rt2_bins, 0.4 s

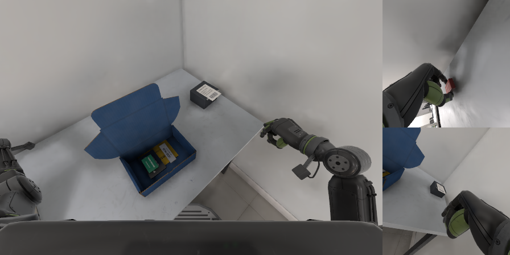R 375 -262 962, 38 19 -91, 81 42 42, 0, tips 21 44 81, 17 48 124, 6 43 74, -10 40 66, -22 39 60. L 260 828 817, -62 33 -71, -47 -88 0, 12, tips 15 -27 124, 15 -65 125, 6 -44 72, -10 -40 64, -21 -39 58. Base. Head 0 55. Camera 93 2 1419, 57 0 -82, 0 -100 0

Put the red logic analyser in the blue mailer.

0 128 128 128 128 128 128 255 128 128 128 128 128 128 128 128 128 128 128 128 128 128 128 129 113 142 128 128 128 255 129 127 128 128 128 128 128 128 124 128 128 125 129 127 125 128 128 128 128 128
